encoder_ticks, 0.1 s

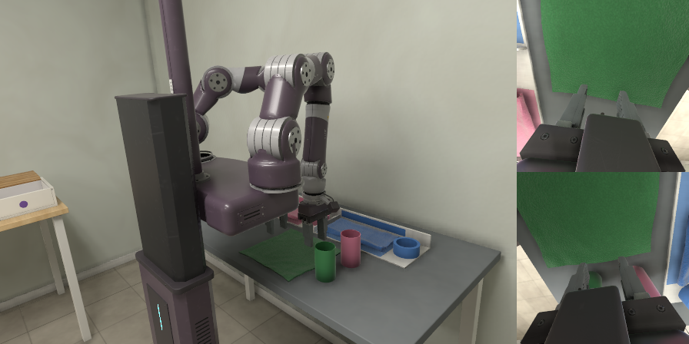R joints -17 29 47 118 1 -14 -73, 260 -129 80, 0 -1 -100, 100 -1 0, 50. L joints -34 36 43 110 1 -10 -59, 265 51 59, 0 0 -100, -100 3 0, 50. Torso joints 788. Base. Camera -480 -793 593, 60 75 -28, 76 -64 -7
1852,2381,2580,3391,2063,1889,1215,50,1658,2460,2536,3305,2063,1938,1378,50,788,0,0,2048

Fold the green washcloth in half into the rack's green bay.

1816,2411,2608,3375,2042,1846,1274,50,1656,2455,2556,3323,2060,1908,1380,50,788,0,0,2048
